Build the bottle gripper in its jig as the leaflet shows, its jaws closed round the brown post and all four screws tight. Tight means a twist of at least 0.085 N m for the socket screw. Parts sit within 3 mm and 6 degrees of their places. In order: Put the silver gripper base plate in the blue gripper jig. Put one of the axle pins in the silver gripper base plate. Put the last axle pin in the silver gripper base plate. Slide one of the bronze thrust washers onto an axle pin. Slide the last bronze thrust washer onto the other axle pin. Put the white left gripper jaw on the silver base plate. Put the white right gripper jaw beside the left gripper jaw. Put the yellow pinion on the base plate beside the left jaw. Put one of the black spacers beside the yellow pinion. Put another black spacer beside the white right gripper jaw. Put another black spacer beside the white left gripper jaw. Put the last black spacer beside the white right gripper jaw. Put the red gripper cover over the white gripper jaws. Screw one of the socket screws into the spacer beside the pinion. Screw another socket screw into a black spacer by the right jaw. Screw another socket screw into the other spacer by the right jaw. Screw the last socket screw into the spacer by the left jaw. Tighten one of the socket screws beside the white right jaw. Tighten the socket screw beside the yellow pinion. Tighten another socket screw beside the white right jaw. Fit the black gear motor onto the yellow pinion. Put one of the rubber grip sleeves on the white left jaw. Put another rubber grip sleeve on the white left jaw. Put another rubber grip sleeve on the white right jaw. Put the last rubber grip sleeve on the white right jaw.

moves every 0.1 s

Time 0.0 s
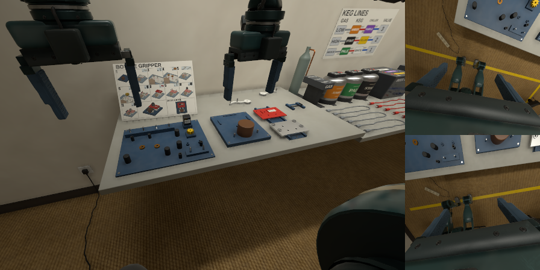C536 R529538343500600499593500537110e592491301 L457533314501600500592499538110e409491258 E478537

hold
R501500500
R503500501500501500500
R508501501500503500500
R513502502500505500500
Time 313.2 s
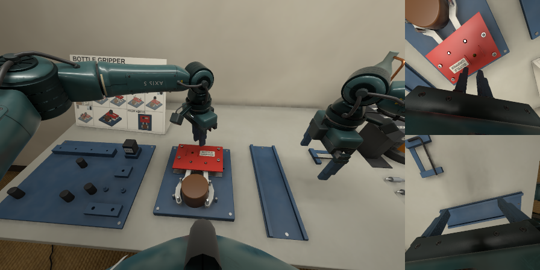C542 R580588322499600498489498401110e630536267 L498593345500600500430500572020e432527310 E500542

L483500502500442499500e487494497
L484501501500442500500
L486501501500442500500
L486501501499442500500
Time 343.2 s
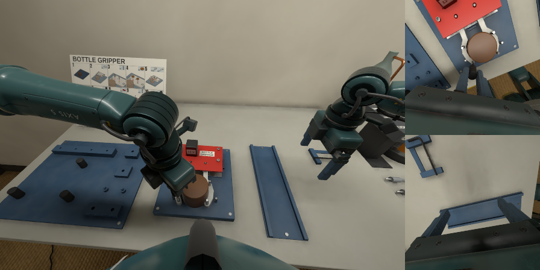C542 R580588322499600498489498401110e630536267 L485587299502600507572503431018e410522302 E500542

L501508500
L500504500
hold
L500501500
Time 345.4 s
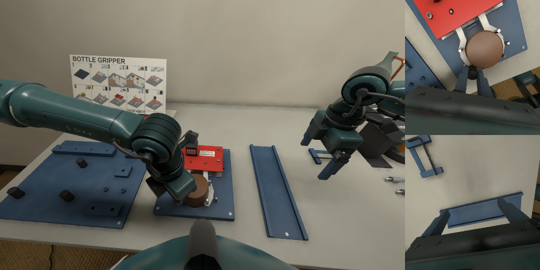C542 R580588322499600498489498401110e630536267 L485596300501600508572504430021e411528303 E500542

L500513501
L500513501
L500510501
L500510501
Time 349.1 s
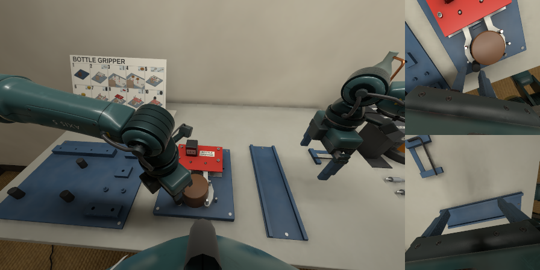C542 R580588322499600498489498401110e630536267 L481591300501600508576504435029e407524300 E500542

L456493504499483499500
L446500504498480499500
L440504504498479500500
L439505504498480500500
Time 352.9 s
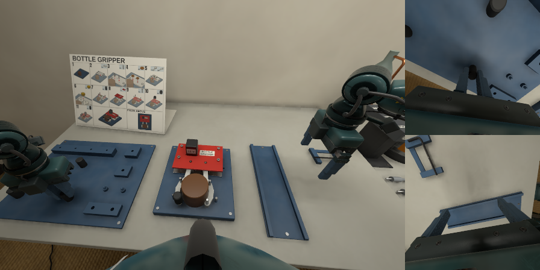C542 R580587322499600498489498401110e630536267 L405607304500600499596500528018e367539241 E500542

L501489500
L509482501500497500500
L520478502500493500500
L535477504501489499500
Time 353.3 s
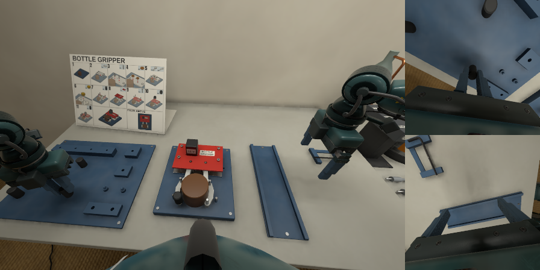C542 R580587322499600498489498401110e630536267 L409600305500600500595500532018e368538243 E500542

L549478504502486499500e506487532
L558480505502486499500
L563482506502485499500
L565484506501485498500
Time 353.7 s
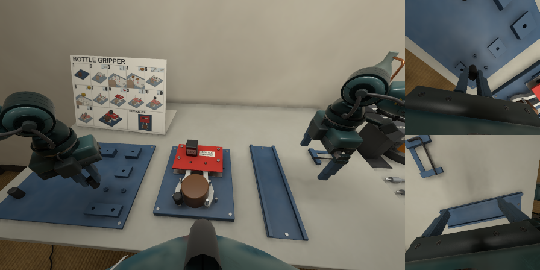C542 R580588322499600498489498401110e630536267 L432592307501600502586498552018e372533261 E500542

L565485505501485498500e531481557
L566486505502485498500e538479556
L566486506502484498500e544481553
L565488506501485497500e550484548
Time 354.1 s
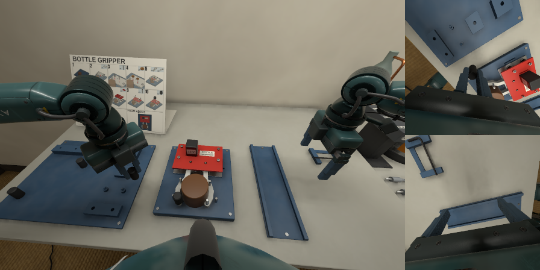C542 R580588322499600498489498401110e630536267 L460585310501600505572496569018e388524285 E500542

L563492506501485497500e553486542
L553499505501487498500
L540506504501489498500
L523511503501493498500
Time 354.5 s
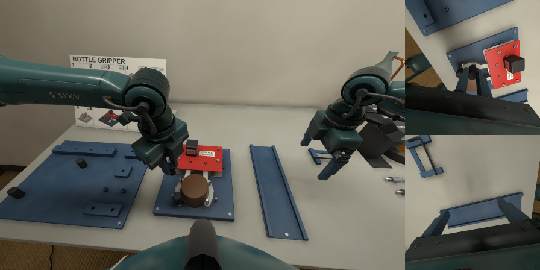C542 R580588322499600498489498401110e630536267 L483584312502600506557494582018e407521300 E500542

L510512502501497499500
L503510501
hold
L500502500
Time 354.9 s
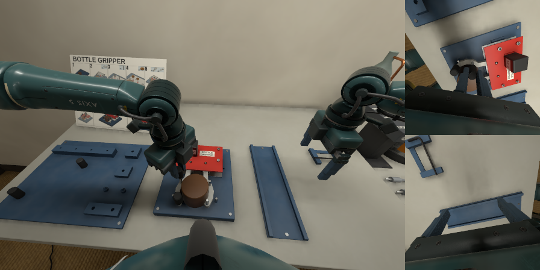C542 R580588322499600498489498401110e630536267 L486588312502600507555493583018e410522302 E500542

hold
hold
hold
L500502500
L499505501
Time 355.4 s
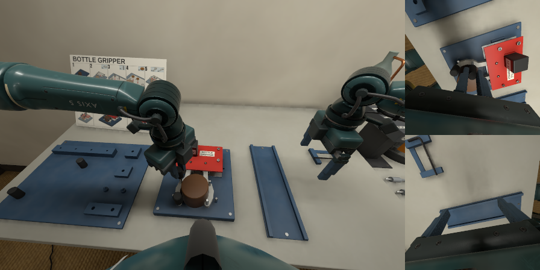C542 R580588322499600498489498401110e630536267 L486589312502600507555493583018e410523302 E500542

L499508501499500500500
L500510501
L500510500
L500508500
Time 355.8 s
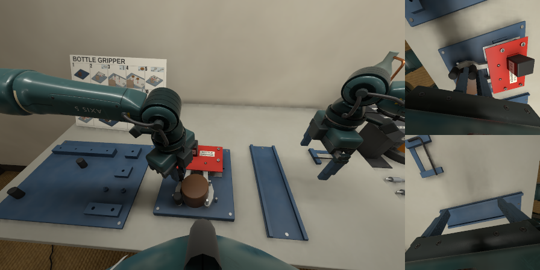C542 R580588322499600498489498401110e630536267 L485593313502600506555494583019e410525302 E500542

L500505500
L500503501
L500502500
hold
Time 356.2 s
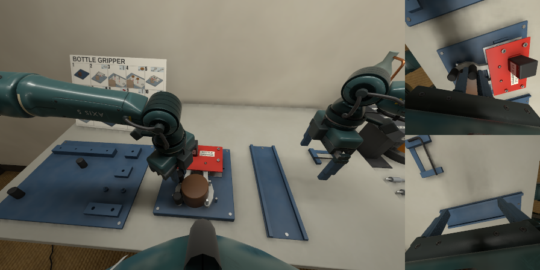C542 R580588322499600498489498401110e630536267 L485594313502600506555493583021e410526303 E500542

hold
hold
L500503500
L500506501
L500510501
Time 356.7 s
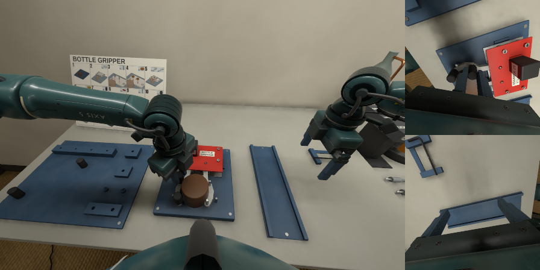C542 R580588322499600498489498401110e630536267 L485596313502600506555493583021e411526303 E500542

L500512501
L501511501
L501510501
L500511501
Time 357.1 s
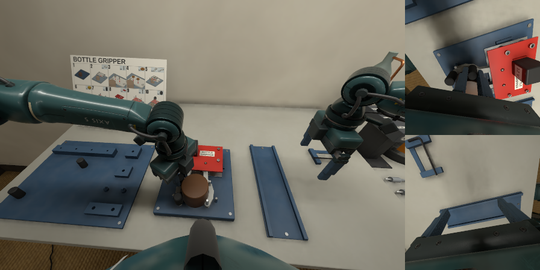C542 R580588322499600498489498401110e630536268 L486599313502600507555493583021e411529304 E500542

L500513502
L500513502
L500513502
L500512502499499501500
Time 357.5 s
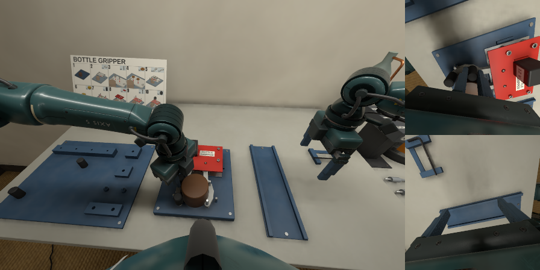C542 R580588322499600498489498401110e630536268 L486600313502600507555493583022e411529304 E500542

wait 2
L500509502
L500507502
L499505501
L499502501
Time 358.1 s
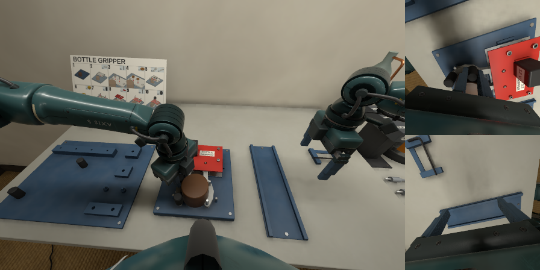C542 R580588322499600498489498401110e630536268 L486600313502600506555494583021e412529304 E500542

L499499501e499494499
L499497500e499493499
L500496500e500497500
L500496500e500498500
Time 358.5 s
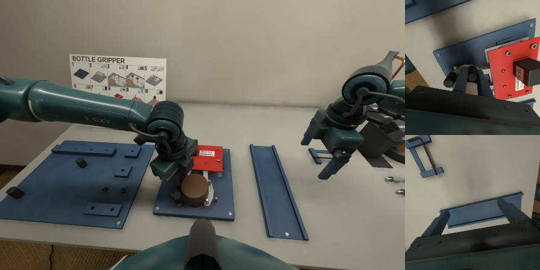C542 R580588322499600498489498401110e630535267 L485599313502600505555495583021e412528303 E500542

hold
hold
hold
hold
L500500500
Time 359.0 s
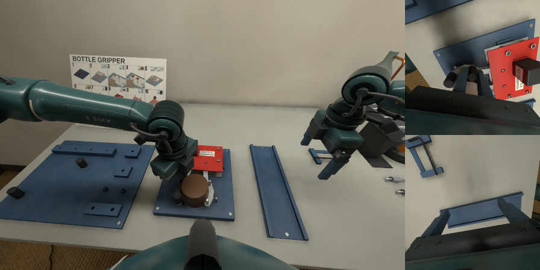C542 R580588322499600498489498401110e630536267 L486599313501600505555495583021e412528304 E500542

L500501500
L500501500501500500510
L500501500500500500508
hold
hold
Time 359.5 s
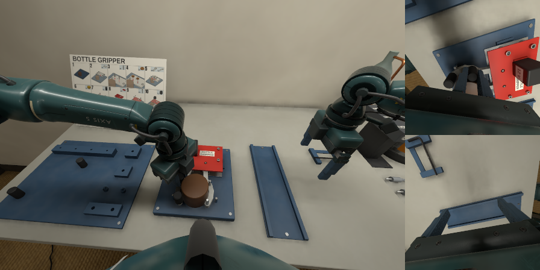C542 R580588322499600498489498401110e630536267 L486599313501600506555494583021e412528304 E500542

hold
hold
hold
L500496500
L499490499
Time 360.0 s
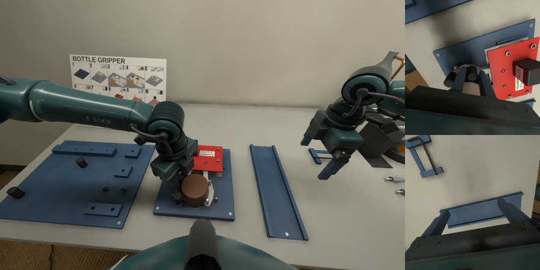C542 R580588322499600498489498401110e630536267 L486599313502600506555494583029e412527304 E500542

L498479499
L496471500
L488471503500501500500
L478476506500502500500
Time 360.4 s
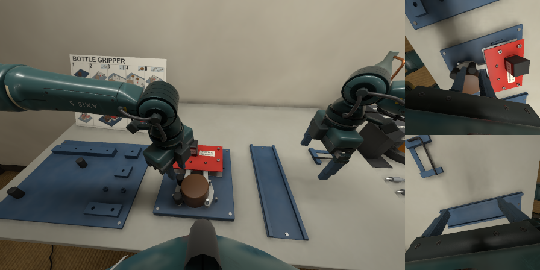C542 R580588322499600498489498401110e630536267 L483588313502600506555494583029e408523301 E500542

L464488510499503500500
L452499513499503501505
L444507514499503501500e461508470
L442509514499503501500e462509467
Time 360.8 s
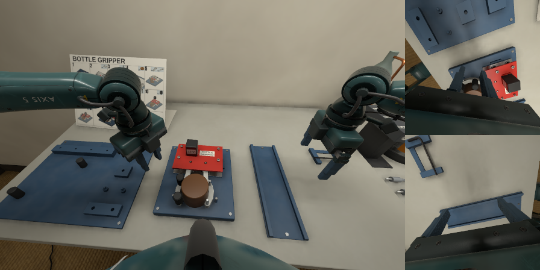C542 R580588322499600498489498401110e630536267 L464586318502600505559495581034e393524290 E500542

L441508515499503501500e466510466
L441509515498503501500
L441509515498503501500
L441508515499503501500
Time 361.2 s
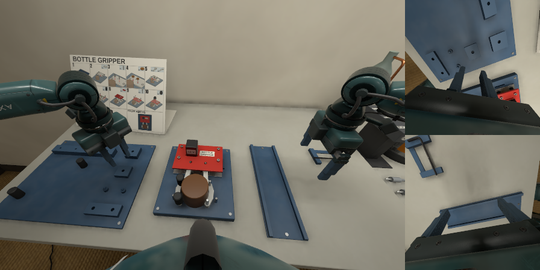C542 R580588322499600498489498401110e630536267 L439590324502600502563497578034e380529276 E500542

L441508515499503501500
L442509514499503501500
L443510514499503501500
L447511513499503501500e494501487
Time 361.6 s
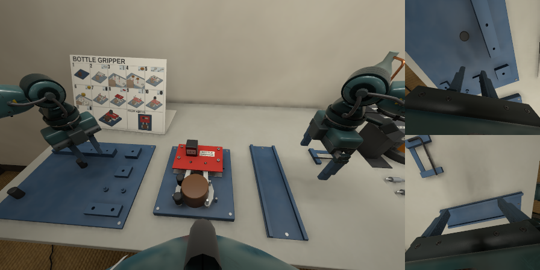C542 R580588322499600498489498401110e630536267 L413594330501600501566499575034e374533266 E500542

L456512511499503501500e497500493
L468513509499503501500
L481513505
L491511502
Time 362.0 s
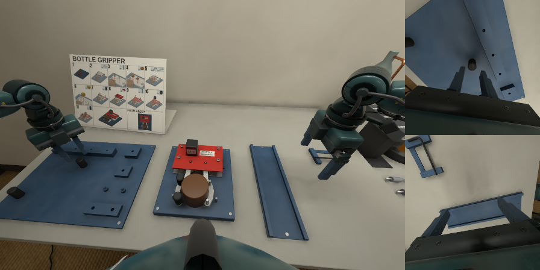C542 R580588322499600498489498401110e630536267 L399599334501600499569500572034e373534264 E500542

L497507501
L500504501
L501501500500501500500
hold
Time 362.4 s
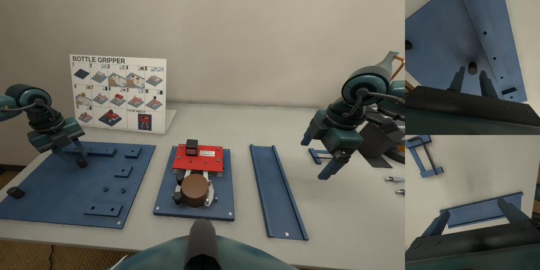C542 R580588322499600498489498401110e630536267 L398602334501600499569500572034e373534265 E500542

L500500500
hold
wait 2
L500503500
L500507500
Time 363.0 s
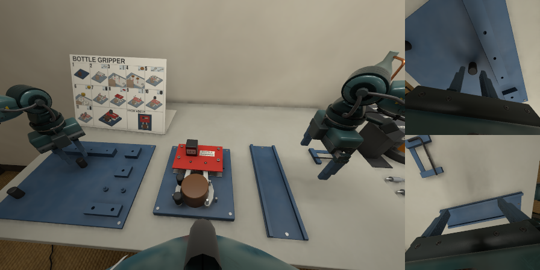C542 R580588322499600498489498401110e630536267 L398602334501600499569500572034e373535265 E500542

L500511500
L500512500
L500509500
L500505500
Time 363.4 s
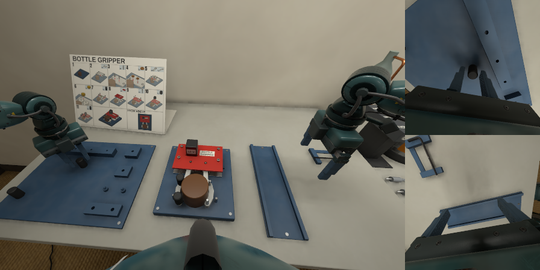C542 R580588322499600498489498401110e630536267 L398607334501600499569500572034e374536265 E500542

hold
L500501500
L500500500501500500466
hold
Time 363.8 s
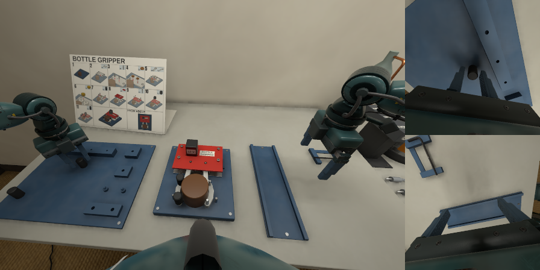C542 R580588322499600498489498401110e630536267 L398607334500600500569500572034e374536265 E500542

L500500500500500500500
hold
hold
hold
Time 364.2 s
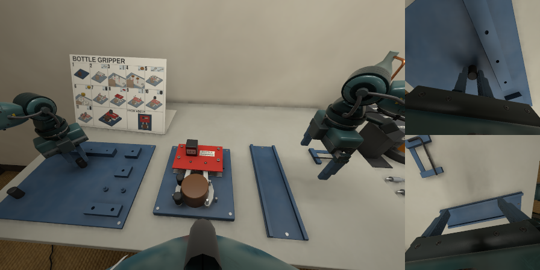C542 R580588322499600498489498401110e630536267 L398607334500600499569500572022e374536265 E500542

hold
hold
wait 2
L500496500
L502491500
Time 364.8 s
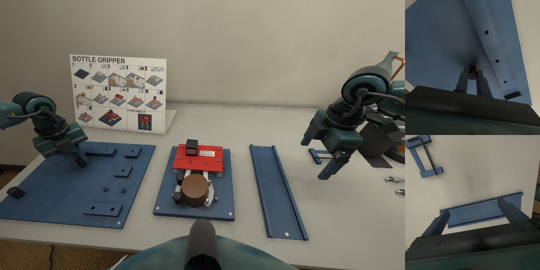C542 R580588322499600498489498401110e630536267 L398607334500600499569500572018e374536265 E500542

L507485498
L515480494
L528479490501500500500
L541482486
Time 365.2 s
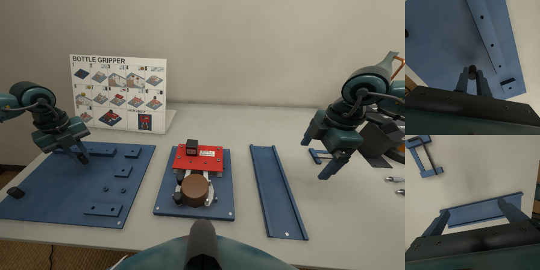C542 R580588322499600498489498401110e630536267 L407598331500600501569499572018e373534264 E500542

L551484482501500500500
L556486480502500500500e506490511
L558488480e509489517
L558489480501500500500
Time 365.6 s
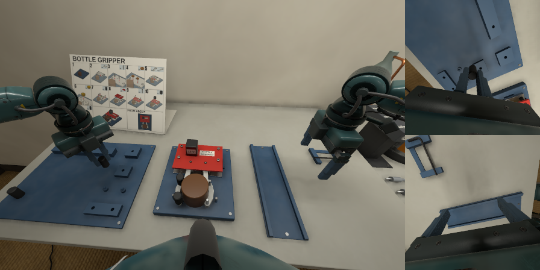C542 R580588322499600498489498401110e630536267 L431592323500600503569498572018e376531269 E500542

L558490479501500500500
L557490479501500499500
L558490479501500499500
L559491480501500499500e533485536
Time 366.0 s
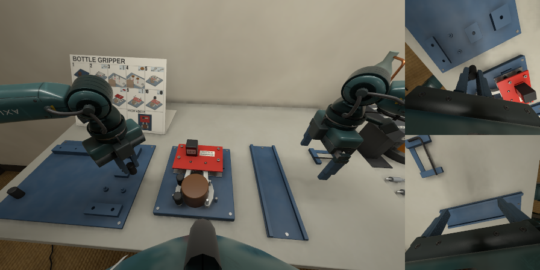C542 R580588322499600498489498401110e630536267 L456588314499600505569497572018e385527282 E500542

L558492480501500499500
L559492479502500499500
L559492479
L558494480501500500500
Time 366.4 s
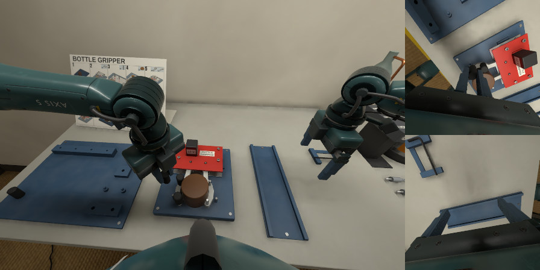C542 R580588322499600498489498401110e630536267 L481584305499600507569496572018e404521298 E500542

L557496480501500500500e559487526
L554499481501500499500
L542504485501500499500
L530510489
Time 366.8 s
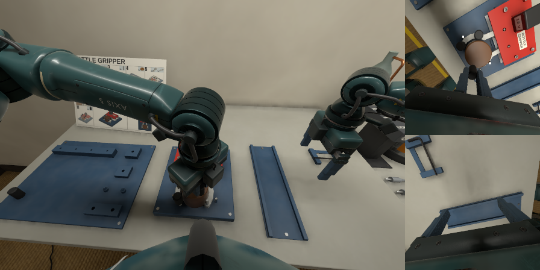C542 R580588322499600498489498401110e630536267 L502585298499600508569495572018e428518307 E500542

L517513494
L507512498
L501508500
L500504500
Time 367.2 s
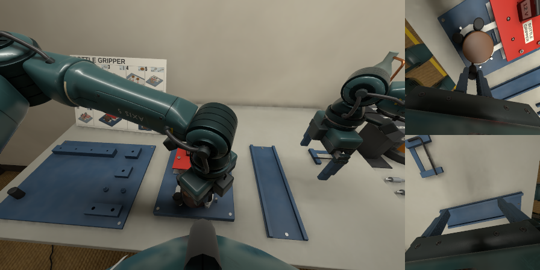C542 R580588322499600498489498401110e630536267 L505590297499600508569494572018e433520309 E500542

L500502500
hold
hold
hold
L500502501
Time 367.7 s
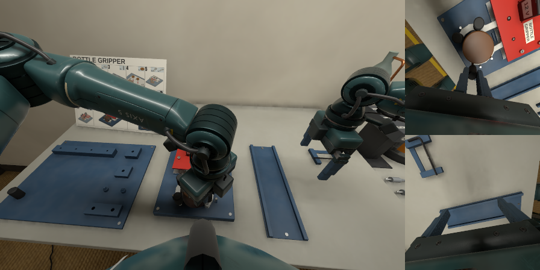C542 R580588322499600498489498401110e630536267 L505590297499600508569494572018e433520309 E500542

L500505501
L500508501
L499509501
L499509501
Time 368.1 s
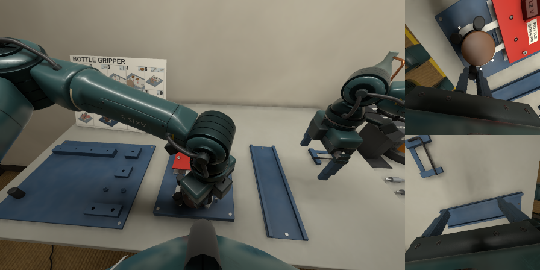C542 R580588322499600498489498401110e630536267 L504594298499600508569494572018e433522309 E500542

L500507501
L500505501500500499500
L500503501
hold
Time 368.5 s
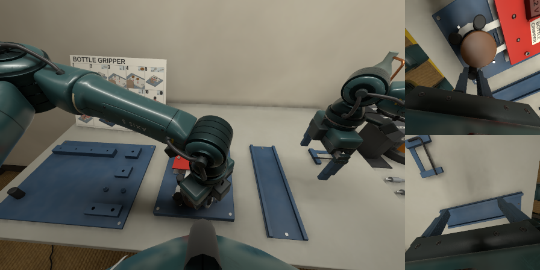C542 R580588322499600498489498401110e630536267 L504595298500600508569494572020e433523310 E500542

hold
L501503500500499500500
L502507501500497500500
L503510501500497500500
L504512501500497500500
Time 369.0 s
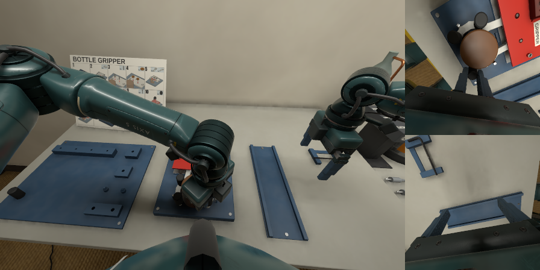C542 R580588322499600498489498401110e630536267 L505597298500600508567494574021e434525310 E500542

L503512501
L501510501
L500510502
L500513502
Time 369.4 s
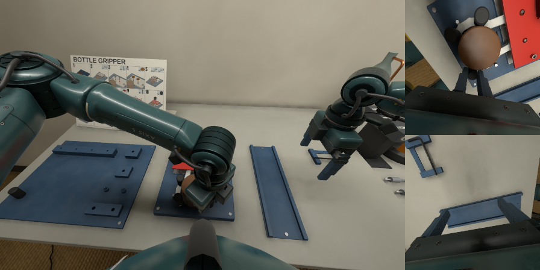C542 R580588322499600498489498401110e630536268 L506601299500600509566494575021e436527311 E500542

L500514502
L499514503
hold
L499510502
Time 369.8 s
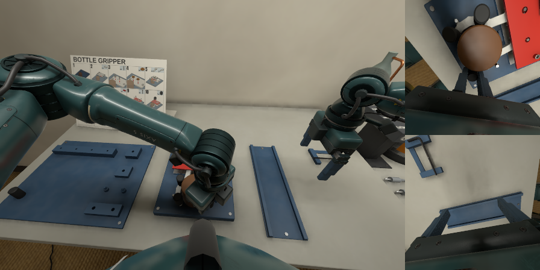C542 R580588322499600498489498401110e630536268 L506602299500600508566494575021e436528311 E500542

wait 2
L499509502
L499507502
L499504502
L499500501
L499497501
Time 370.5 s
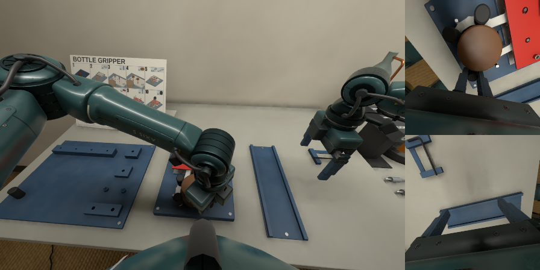C542 R580588322499600498489498401110e630536267 L506602298500600508566494575021e435527311 E500542

L499494501
L500494500
L500495500502499500500
hold
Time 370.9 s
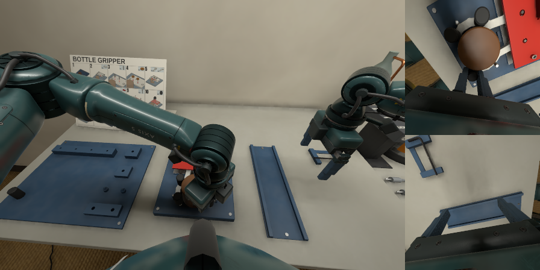C542 R580588322499600498489498401110e630536267 L506600298500600508566494575021e435527310 E500542

hold
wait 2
L500500500
L500501500e504496499
L500503500
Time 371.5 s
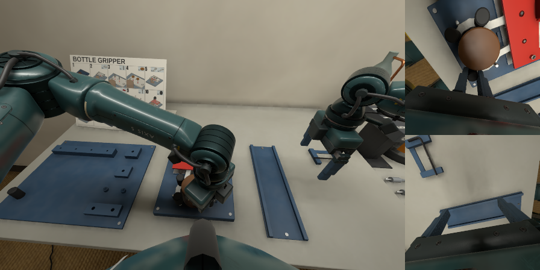C542 R580588322499600498489498401110e630536267 L506600298500600508565494575021e435526310 E500542

hold
L500502500499500500510
L500502500499500500508
hold
